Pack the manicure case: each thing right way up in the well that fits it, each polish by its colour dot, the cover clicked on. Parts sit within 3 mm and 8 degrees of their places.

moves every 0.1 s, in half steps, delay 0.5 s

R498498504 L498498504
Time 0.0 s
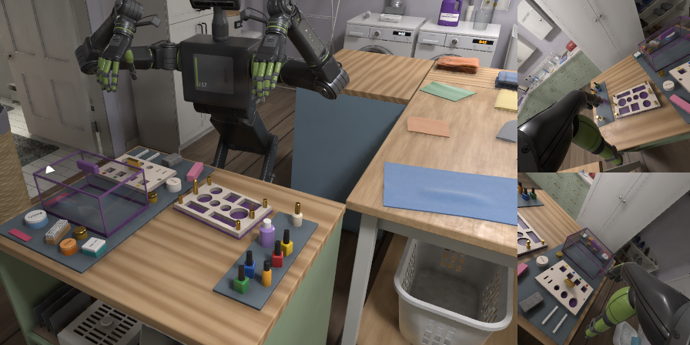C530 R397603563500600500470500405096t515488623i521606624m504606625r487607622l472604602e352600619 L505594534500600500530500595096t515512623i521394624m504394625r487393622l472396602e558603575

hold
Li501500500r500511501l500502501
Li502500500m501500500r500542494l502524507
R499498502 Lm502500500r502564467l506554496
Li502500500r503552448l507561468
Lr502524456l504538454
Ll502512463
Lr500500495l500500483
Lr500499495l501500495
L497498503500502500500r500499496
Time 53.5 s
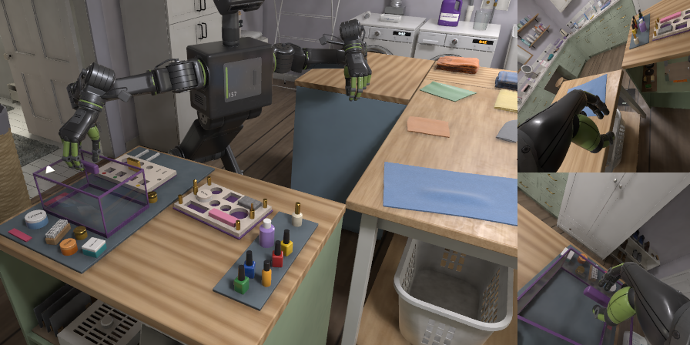C530 R389634492500600500454500411036t515521624i524572625m506572625r490540567l479539559e361616571 L580623601500600499480501598032t515477624i524430625m507430625r490459566l479461560e599614686

hold
Ri499495500m500496501
Rt500503501i499495500m500496501
Rt500503500i500495500m500495500
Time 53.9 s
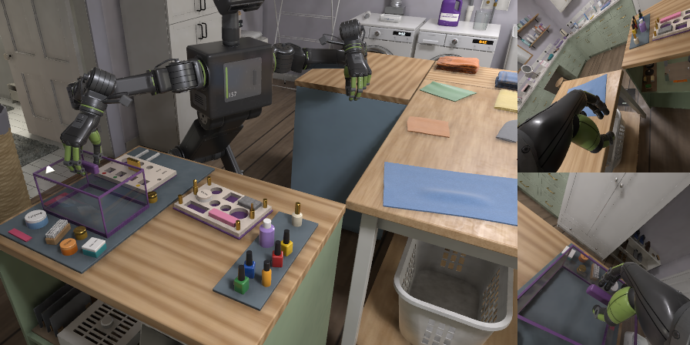C530 R390637491500600500455500411036t515521624i524572625m506572625r490540567l479539559e360617572 L580623601500600499480501598032t515477624i524430625m507430625r490459566l479461560e599614686

Rt500504500i500495500m500494500
Rt500505500i500495500m500494500
Ri500495500m500495500
Rt500504500i500499500m500494500
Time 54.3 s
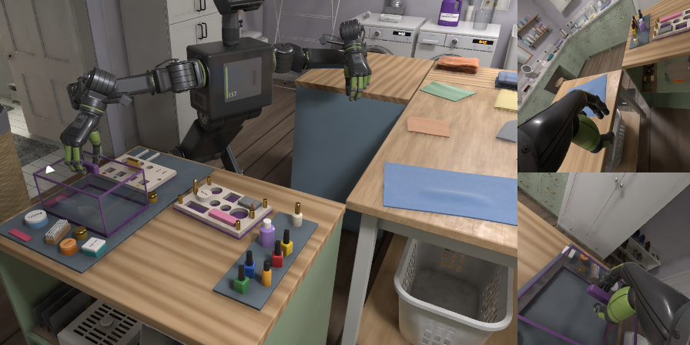C530 R389637492500600500455500411028t515525624i524567625m506568625r490540567l479539559e360617572 L580623601500600499480501598032t515477624i524430625m507430625r490459566l479461560e599614686

Rt500505500m500499499
Rt499505500
Rt500506499i499495499m499495498r500500499
Rt502517493i498488496m499487495r500500497l500500498
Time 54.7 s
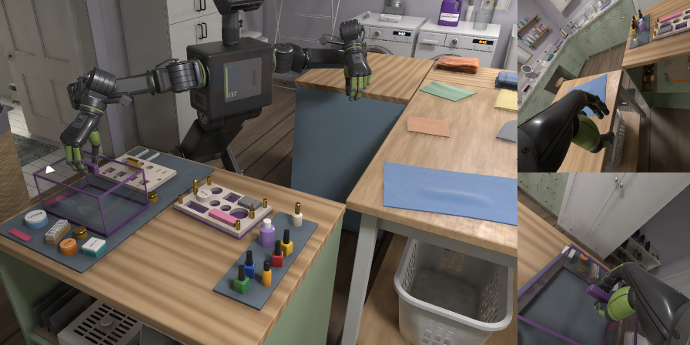C530 R389637491500600500454500411017t515530624i524562626m506562626r490540567l479539559e360617572 L580623601500600499480501598032t515477624i524430625m507430625r490459566l479461560e599614686

Rt503528487i497482493m499482492
Rt504531485i497482493m499481491r500500497l501500497
Rr500500497
Rr500500497l501501498
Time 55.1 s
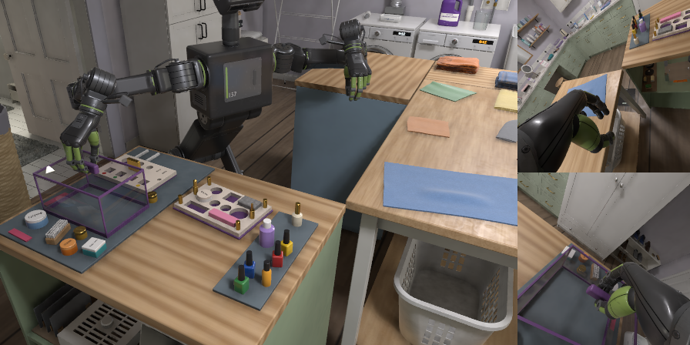C530 R389637491500600500455500411014t515533625i524562626m507562626r490540567l479539559e360617572 L580623601500600499480501598032t515477624i524430625m507430625r490459566l479461560e599614686

Rr500500497l501500498
Rr500500497l500500498
hold
Rr500501497l500500498
